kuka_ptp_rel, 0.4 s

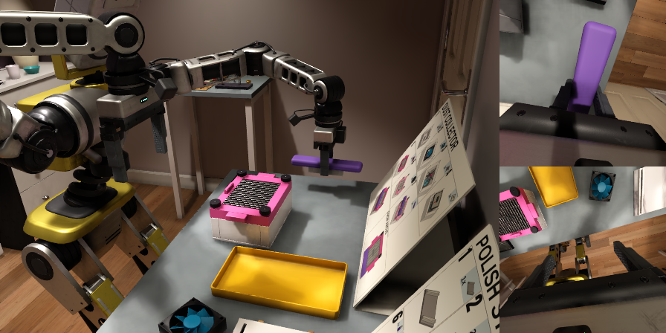R joints -12 135 45 126 -40 83 -124, 282 -192 1064, 0 0 -100, 0 -100 0, 110. L joints 98 47 -104 85 -83 83 -142, 505 268 864, 0 0 -100, -1 100 0, 37. Torso joints 328. Base. Camera 710 -734 1351, -35 83 -43, 93 36 -6

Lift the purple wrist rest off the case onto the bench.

L: PTP_REL {A1 -0.69, A2 0.05, A3 -0.13, A4 0.10, A5 -0.43, A6 -0.68, A7 0.10}
L: GRIP(31.0)
